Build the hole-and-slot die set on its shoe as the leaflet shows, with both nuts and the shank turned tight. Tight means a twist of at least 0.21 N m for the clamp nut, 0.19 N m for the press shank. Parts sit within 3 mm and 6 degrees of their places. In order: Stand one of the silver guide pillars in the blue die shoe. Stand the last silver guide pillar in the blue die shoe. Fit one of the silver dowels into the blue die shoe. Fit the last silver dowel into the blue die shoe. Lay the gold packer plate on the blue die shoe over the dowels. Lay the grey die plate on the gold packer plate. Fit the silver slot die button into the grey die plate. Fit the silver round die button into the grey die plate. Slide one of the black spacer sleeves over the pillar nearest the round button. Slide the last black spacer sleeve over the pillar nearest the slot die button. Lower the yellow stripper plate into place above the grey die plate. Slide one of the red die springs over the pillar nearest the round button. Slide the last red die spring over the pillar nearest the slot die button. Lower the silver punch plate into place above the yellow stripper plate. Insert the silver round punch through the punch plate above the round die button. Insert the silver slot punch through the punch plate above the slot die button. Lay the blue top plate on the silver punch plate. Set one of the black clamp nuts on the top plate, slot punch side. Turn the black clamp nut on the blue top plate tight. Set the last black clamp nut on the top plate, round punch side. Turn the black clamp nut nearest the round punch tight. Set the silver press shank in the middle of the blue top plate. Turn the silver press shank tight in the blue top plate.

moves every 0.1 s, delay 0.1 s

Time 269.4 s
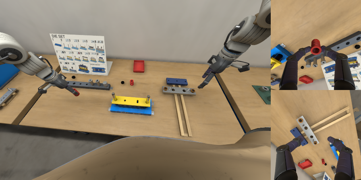C557 R586590323500600500442500419069t500457646i500542647e622508285 L408614322507599512418499557025t500521646i500480646e377528270 E491556

L553478491e526482519
L552478491e529481519
L552479491e530482518
L552480492e534481517
L552479492e538478515
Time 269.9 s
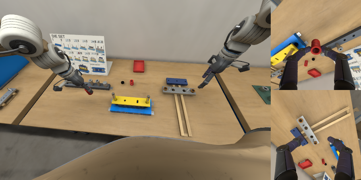C557 R586590323500600500442500419069t500457646i500542647e622508285 L435604318507599512418499557025t500521646i500480646e390519279 E491556

L552478491e540480513
L550480491e538485511
L545485492
L538491493
L522501495
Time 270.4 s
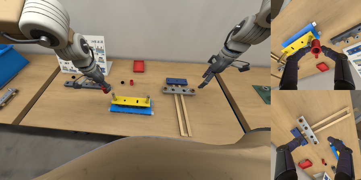C557 R586590323500600500442500419069t500457646i500542647e621508285 L462594315507599512418499557025t500521646i500480646e410509285 E491556

L509508497
L501507499
L499502499
hold
hold
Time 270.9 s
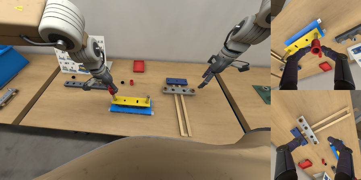C557 R586590323500600500442500419069t500457646i500542647e621508285 L468597314508599511418500557025t500521646i500480646e415511287 E491556

hold
hold
L498499499
R498498499 L497499499
hold
hold
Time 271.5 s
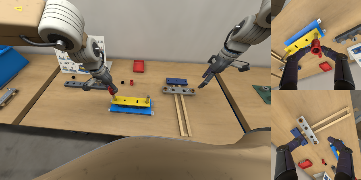C557 R586590323500600500442500419069t500457646i500542647e621508285 L468597314508599511418500557025t500521646i500480646e414511287 E491556

hold
Lt500487495i500518494
hold
hold
L500501499
L501504499500500501500
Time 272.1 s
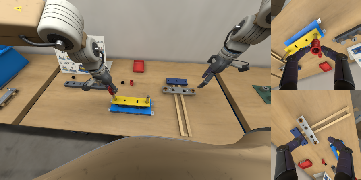C557 R586590323500600500442500419069t500457646i500542647e621508285 L467597314508599511418500557025t500521645i500480646e414511287 E491556

L501506499
L500505499
L499504499
L499503499
hold
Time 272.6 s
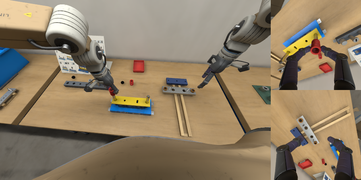C557 R586590323500600500442500419069t500457646i500542647e621508285 L468600314507599511418499557025t500521645i500480646e416513288 E491556

hold
L499499498
hold
L499500499
L499506499
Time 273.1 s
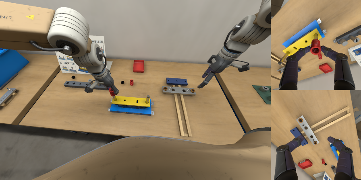C557 R586590323500600500442500419069t500457646i500542647e621508285 L468601314507599511418499557025t500521645i500480646e416513288 E491556

L499514498
L499522498
L499526499
L499527499
L499524498
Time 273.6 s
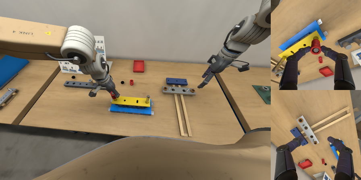C557 R586590323500600500442500419069t500457646i500542647e621508285 L468611314507599511418499557025t500521645i500480646e417519290 E491556

R499498498 L499518498
L499511499
L499504499
hold
hold
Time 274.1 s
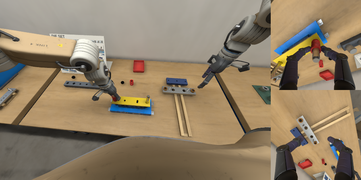C557 R586590323500600500442500419069t500457646i500542647e621508285 L468618314507599511418499557025t500521645i500480646e417525292 E491556

L499500498t500491497i500514496
Lt500497499i500505499
Lt500501500i500499500
Lt500503500i500497500
Lt500504500i500495500
Lt500507500i500492500
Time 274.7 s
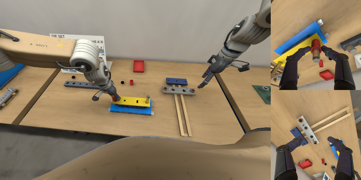C557 R586590323500600500442500419069t500457646i500542647e621508285 L468618314507599511418499557029t500523646i500478647e417526292 E491556

Lt500505500i500494500
hold
Li500499500
hold
hold
R491501502501500501500t500512500i500488500 L499490499
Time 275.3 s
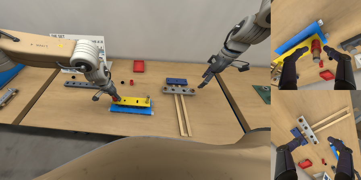C557 R586590323500600500442500419069t500457646i500542647e621508285 L468618314507599511418499557042t500529646i500471647e417526292 E491556

R482505506502500502500t500504500i500495500 L499481499e503486498
R468510511503500503500t500503500i500497500 L499472499
R458514516503500504500t500505500i500495500 L499467499
R451516518504500505500t500505500i500493499 L494463498
R449517519504500506500i500496500 L487462495499500501500
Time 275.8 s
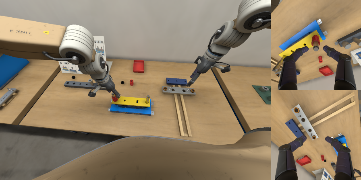C557 R569597330495600504442500419049t500467646i500532646e612509295 L467605314507599512418499557042t500529646i500471647e415516289 E491556

R449517519505500506500t500504499i500494499e469507525 L471471490498500501500
R450517519505500506500t500509498i500487497 L456484486498500501500
R450517520505500506500t500502500i500496500 L447491484498500501500e459488479
R450516520504500506500t500497501i500504501 L446493484497500502500e461483475
R449517520505500506500 L446492483497500502500
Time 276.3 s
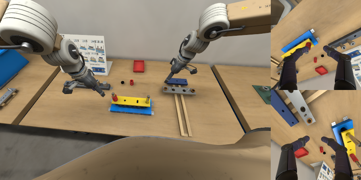C557 R546605339486599510442500419035t500473645i500524645e599512304 L449596309505599509418499557042t500529646i500471647e402510282 E491556

R450517519505500506500i500505501 L446493483497500502500
R451517519505499506500 L447493483497501502500
R451517520505499506500 L446493483497501502500e465500468
R450518520505500506500 L445493483497500502500e470495465
R450517520505500506500 L446493483e475496465
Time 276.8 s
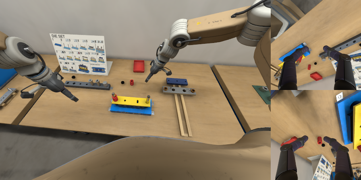C557 R520615350477596516443500418045t500469646i500530647e581521313 L421593300503600505419500558042t500529646i500471647e381507266 E491556

R452517520505500506500 L448493484498500502500e478501468
R452518520505500506500 L448493484497500502500
R459519518505500505500 L453493485497500502500
R467519514504500504500 L460494487498500502500e491499480
R481517508503500503500 L473497491e497495488
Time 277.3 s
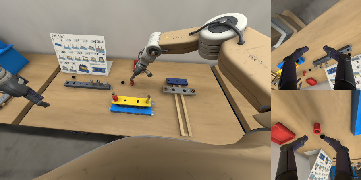C557 R495626360468592522443500418045t500469646i500530647e557536315 L393590292502600500419501558042t500529646i500471647e368508245 E491556

R493514504 L486499495e500497496
R501508501 L496500498500500502500e501501502
R502502500
hold
hold
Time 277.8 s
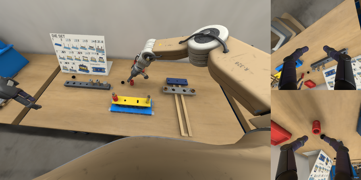C557 R492630362467591523443500418045t500469646i500530647e555540314 L389590291500600500419500558042t500529646i500471647e368508243 E491556

hold
hold
R503499499 L502498499
R504499499 L503498499
L503498499
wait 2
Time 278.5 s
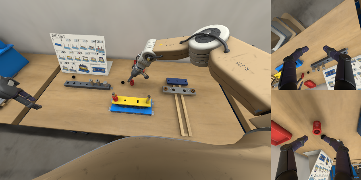C557 R493630362467591523443500418045t500469646i500530647e555540314 L390590291500600500419500558042t500529646i500471647e368507243 E491556

hold
hold
L502498499
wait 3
R502504497500501500500
R502510496
R502515496
R502516498
R502514498
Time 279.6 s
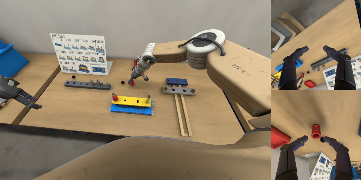C557 R493635361467592523442500418045t500469646i500530647e555543314 L390590291500600500419500558042t500529646i500471647e368507243 E491556

R501510498500500501500
R501505499
hold
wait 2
Rt500505500i500495500
hold
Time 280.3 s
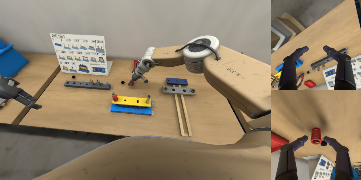C557 R493639361467591523442500418045t500469646i500530647e554547313 L390590291500600500419500558042t500529646i500471647e368507243 E491556

Rt500505500i500495500
Rt500504500i500495500
Rt500504500i500495500
Rt500504500i500495500
Rt500504500i500495500
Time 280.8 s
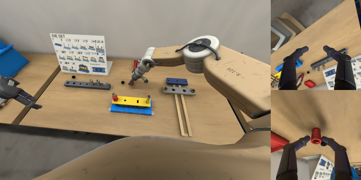C557 R493639361467591523442500418030t500477646i500523647e554547313 L390590291500600500419500558042t500529646i500471647e368507243 E491556

Rt500501500i500498499
Rt500505498i500491497
Rt500510496i500484494
Rt500513495i500480492
Ri500481493
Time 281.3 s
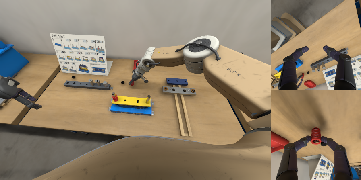C557 R493639361467591523442500418025t500479645i500520646e554547313 L390590291500600500419500558042t500529646i500471647e368507243 E491556

hold
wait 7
R501494498
R501487498
R503475496
R505462492e511469505
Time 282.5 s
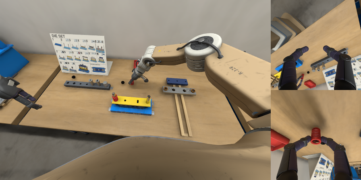C557 R493636361467591524442500418025t500479645i500520646e555545313 L390590291500600500419500558042t500529646i500471647e368507243 E491556

R509454484e520462505
R514456474
R518461465
R521467460
R522470457
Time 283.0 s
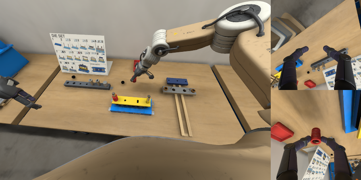C557 R499616349466591524442500418025t500479645i500520646e567528315 L390590291500600500419500558042t500529646i500471647e368507243 E491556

R522472455
R522473455e524478493
R523473455e521476491
R522472455e520476490
R523473455e517476488
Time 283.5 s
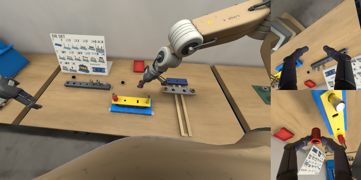C556 R510602327466591524442500418025t500479645i500520646e582516312 L389590291500600500419500558042t500529646i500471647e368507244 E491556

R521477458
R519484463
R514493472
R509503485
R503507495
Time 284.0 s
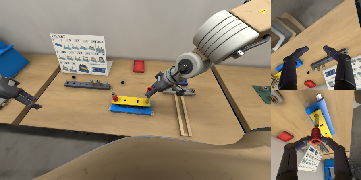C556 R518595310466591524442500418025t500479645i500520646e588507307 L389590291500600500419500558042t500529646i500471647e368508244 E491556

hold
hold
R501499498
hold
hold
